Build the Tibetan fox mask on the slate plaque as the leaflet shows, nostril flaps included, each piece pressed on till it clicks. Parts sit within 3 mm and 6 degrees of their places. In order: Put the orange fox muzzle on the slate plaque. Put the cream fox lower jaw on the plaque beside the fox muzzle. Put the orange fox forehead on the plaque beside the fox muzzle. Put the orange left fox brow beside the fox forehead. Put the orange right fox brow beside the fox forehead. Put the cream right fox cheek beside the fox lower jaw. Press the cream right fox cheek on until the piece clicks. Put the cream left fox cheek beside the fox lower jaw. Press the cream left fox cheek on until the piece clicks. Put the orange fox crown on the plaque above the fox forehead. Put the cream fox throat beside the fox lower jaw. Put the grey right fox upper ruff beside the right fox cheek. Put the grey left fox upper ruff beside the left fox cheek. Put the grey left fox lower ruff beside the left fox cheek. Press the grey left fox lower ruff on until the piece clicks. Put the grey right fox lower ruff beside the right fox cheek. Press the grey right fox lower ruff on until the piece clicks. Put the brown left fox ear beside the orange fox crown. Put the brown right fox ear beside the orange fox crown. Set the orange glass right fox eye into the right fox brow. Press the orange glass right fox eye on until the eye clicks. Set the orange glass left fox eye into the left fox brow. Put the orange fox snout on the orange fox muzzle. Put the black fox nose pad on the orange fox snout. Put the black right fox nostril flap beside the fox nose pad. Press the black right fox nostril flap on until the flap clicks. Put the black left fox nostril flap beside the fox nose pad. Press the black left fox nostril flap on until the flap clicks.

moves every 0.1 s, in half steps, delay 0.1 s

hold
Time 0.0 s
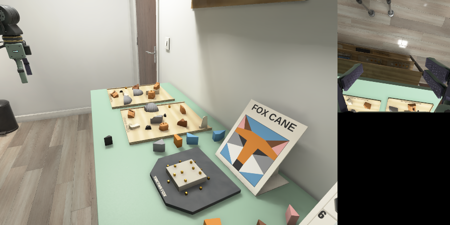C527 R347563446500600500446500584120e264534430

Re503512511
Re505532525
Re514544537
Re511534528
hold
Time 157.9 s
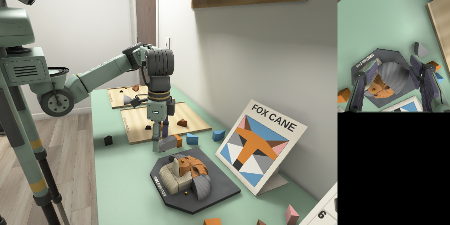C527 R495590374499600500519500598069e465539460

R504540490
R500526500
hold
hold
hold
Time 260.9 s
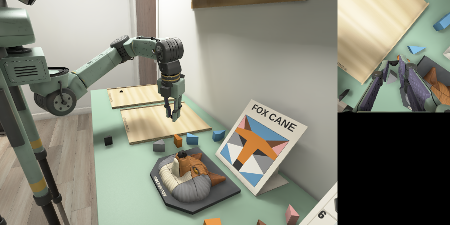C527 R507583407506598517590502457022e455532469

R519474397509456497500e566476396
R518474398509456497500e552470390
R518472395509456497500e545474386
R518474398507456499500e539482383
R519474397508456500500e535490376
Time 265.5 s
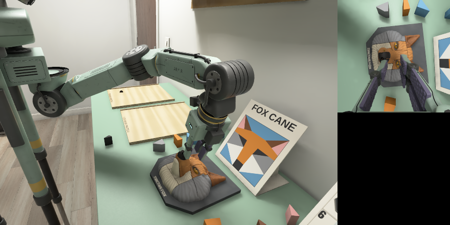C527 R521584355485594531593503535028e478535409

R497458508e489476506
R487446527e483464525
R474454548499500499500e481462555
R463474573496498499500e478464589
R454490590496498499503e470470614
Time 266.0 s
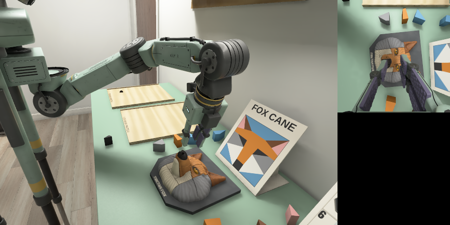C527 R518575360487594530594502535028e475529415

R448504596496498499500
R447510600494498500500e468506621
R448510599494498500500e464516617
R448510599e453510609
R447512600497498500500e440502604
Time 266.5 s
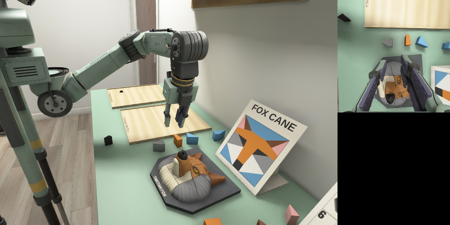C527 R505575385489596526593501537031e466526447

R448512599494496500500e433506600
R448512601e427512597
R448512599496498501500e423518590
R448512599496498499500e417522584
R448510599496498499500e413526580
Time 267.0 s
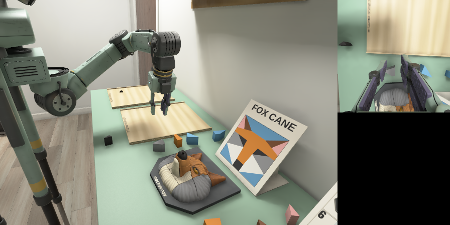C527 R492578412490597522592501538031e447529473

R447510600496498499500e401518570
R447512600497498500500e395518562
R450512600497498500500e395528556
R451512599494498500500e399540549
R448512601496498499500e389534539
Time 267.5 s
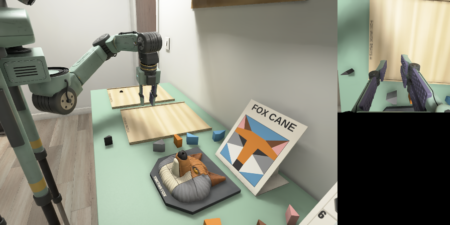C527 R478581438492598518592501540031e421535492

R448512599496498499500e380508520
R447512597497498500500e377500509
R448510599496498499500e385512503
R450510597496498499500e390508494
R450512600497498497500e398510488
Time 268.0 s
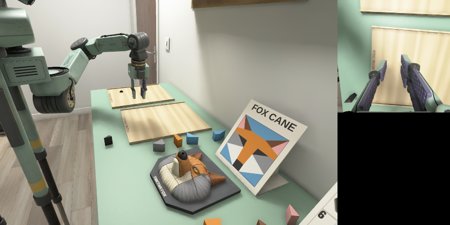C527 R463585468494599512591501542031e383541498

R450510597497498497500e407506482
R448510599496498499500e415502477
R448512599e425514481
R447512600497498497500e436524484
R450512597497498497500e444502477
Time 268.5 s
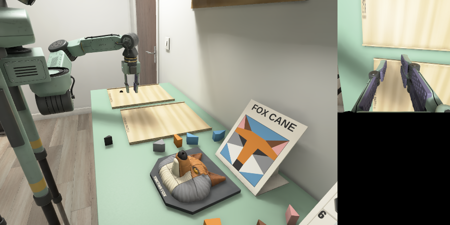C527 R450587492495600508590501543031e365543494

R448510599497498497500e452500477
R450510597497498497500e466512486
R450512597496498499500e475522494
R450512597499498499500e484522498
R450512597499498499500e489520500
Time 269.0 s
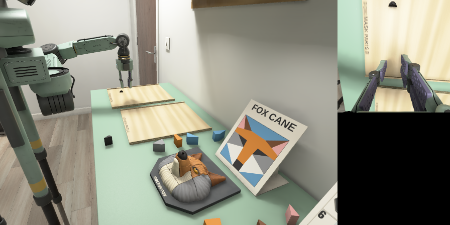C527 R435591521498600503590501545031e353548490

R451514596497498497500e494522503
R453516594497498497500e501522507
R460530582e507520510
R468540565500500500500e506522509
R483546539500500500500e500526506
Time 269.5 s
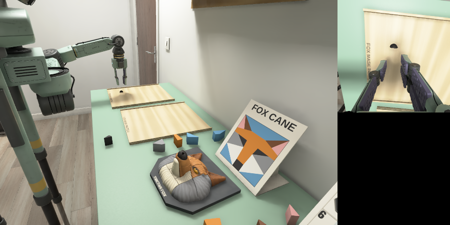C527 R424595543500600500589500546031e352553491

R494542517e499522504
R503524503
R503508500
hold
hold
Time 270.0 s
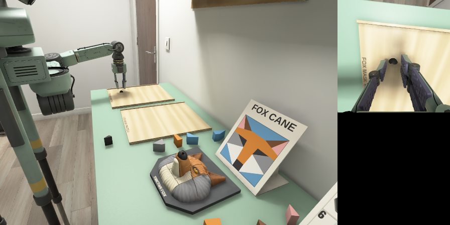C527 R421603548500600500589500546031e352557492

R500512500500502500500
R500524500500504500500
R500528500
R500524500
R500516500
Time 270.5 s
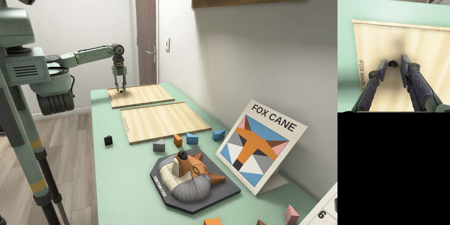C527 R421608548500600500590500544031e352560492

R500508500
hold
hold
R500500500500500500488
hold
hold
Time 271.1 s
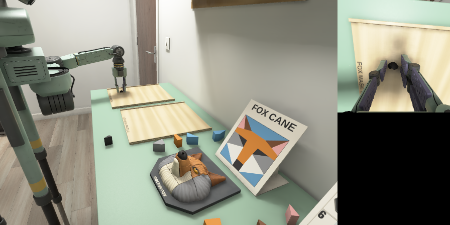C527 R421609548500600500590500544028e352561492

hold
hold
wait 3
R503476497
R504452490e501472496
R514444469499500499500e500468494
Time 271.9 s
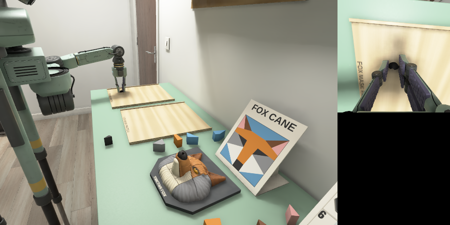C527 R421608548500600500590500544022e352560492

R527450445497500497500e494474491
R539462422496498499500e496480493
R544474408493498499500e499486496
R549482401e500488497
R549484398492498497500e503492500
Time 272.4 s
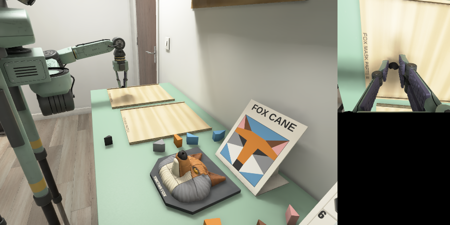C527 R429596532501600498589500545022e351553490

R549486398492498497500e507490501
R549486398492498497500e513488504
R550486400e518486507
R550484400494500497500e523486509
R550486400493498496500e528484509
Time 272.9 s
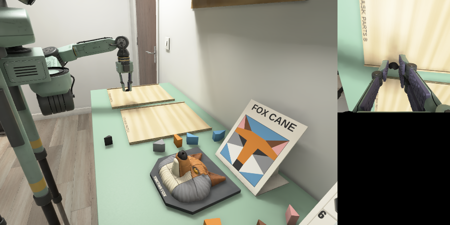C527 R443591503503600494589500546022e355549491

R552486399492498497500e532480510
R549484401492498497500e540480512
R550484397e547478513
R552484399493498496500e549474510
R552486399493498496500e554472509
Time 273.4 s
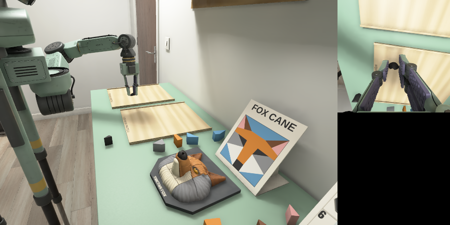C527 R456587476505599489588501547022e366542494

R549484401493498496500
R550484400494500497500e578502522
R550484400493500496500
R550486400493498496500e592502513
R549484401494498497500e596500509
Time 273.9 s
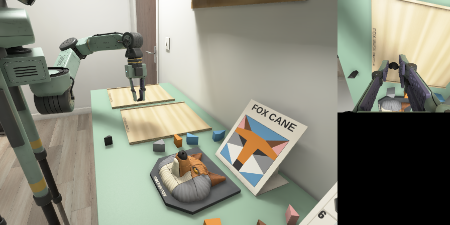C527 R468584451508598484588501548022e382540497

R552484399494498497500e607506506
R550486403494498497500e606506499
R550484400493498496500e603496488
R550484397493498496500e608502481
R550484400493498496500e608502472
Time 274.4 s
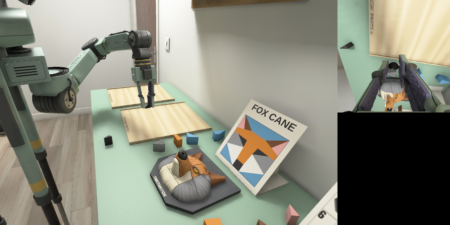C527 R481580425510597480587501550022e409539497

R550486403494500497500e611510467
R549484401494500497500e604498457
R549484398494498497500e601502451
R550484400493498496500e597506444
R550486400494498494500
